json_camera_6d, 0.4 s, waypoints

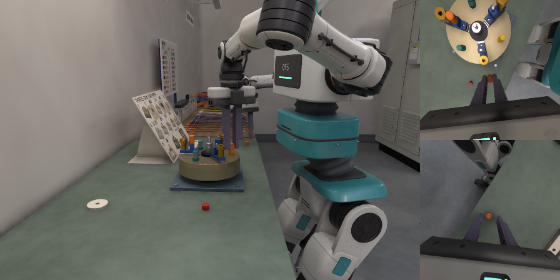R 175 -15 1386, 7 99 10, -94 10 -33, 40. L 63 13 839, 2 97 24, 93 -10 36, 16. Base. Camera 1192, -1 -97 -24
{"right": {"position": [0.175, -0.015, 1.386], "rotation": [0.342, 0.070, -0.937, -0.937, 0.099, -0.334], "gripper": 0.040}, "left": {"position": [0.063, 0.013, 0.839], "rotation": [-0.370, -0.220, 0.903, 0.929, -0.105, 0.355], "gripper": 0.016}, "base": [0.000, 0.000, 0.000]}

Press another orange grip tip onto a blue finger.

{"right": {"position": [0.174, -0.016, 1.386], "rotation": [0.342, 0.069, -0.937, -0.937, 0.099, -0.334], "gripper": 0.040}, "left": {"position": [0.023, -0.030, 0.896], "rotation": [-0.422, -0.217, 0.880, 0.907, -0.116, 0.406], "gripper": 0.000}, "base": [0.000, 0.000, 0.000]}
